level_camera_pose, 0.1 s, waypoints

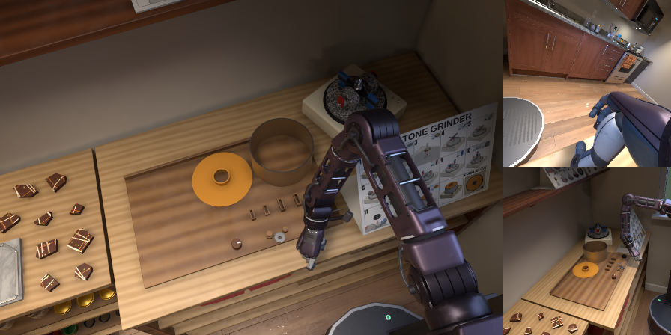R 108 1099 295, 20 97 -15, -49 -4 -87, 27, tips 13 12 91, 13 66 91, 5 37 62, -8 34 56, -18 33 50. Base. Camera 1156, -6 88 47, 100 7 0
R527775324520597485451496413027t500500500i500500500m500500500r500500500l500500500 B500500500

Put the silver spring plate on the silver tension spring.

R527775324520597484451496413026i500499500
